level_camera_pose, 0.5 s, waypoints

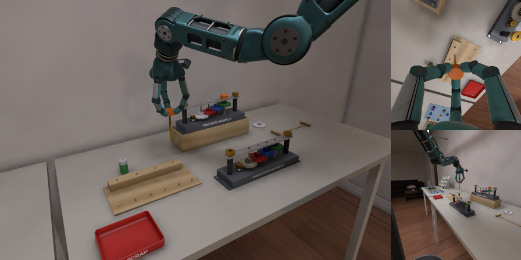R -83 247 720, 0 100 0, 40 0 -91, 21, tips 0 -17 151, 15 9 151, -18 10 151. Base. Camera 1257, -1 40 92, 100 3 0
R479562430500600500540500409021t500500500i500500500m500500500 B500500500

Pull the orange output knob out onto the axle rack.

R479574430500600500540500408006t500523487i463486474m538482469
